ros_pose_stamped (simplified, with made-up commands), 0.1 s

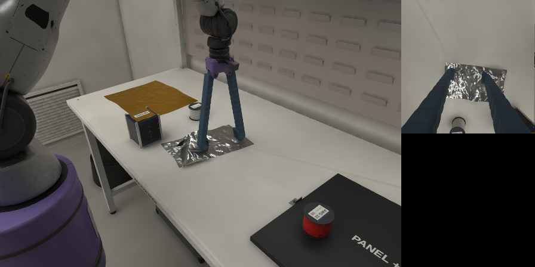R 646 4 36, 0 0 -100, -98 22 0, 120. Camera 64 -709 626, 48 70 -52, 80 -60 -6
pose: {position: {x: 0.6462, y: 0.0042, z: 0.0359}, orientation: {x: 0.626, y: -0.780, z: -0.001, w: 0.002}}
gripper: {position: 0.1199}

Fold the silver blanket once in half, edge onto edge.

pose: {position: {x: 0.6450, y: 0.0043, z: 0.0207}, orientation: {x: 0.628, y: -0.779, z: -0.001, w: 0.002}}
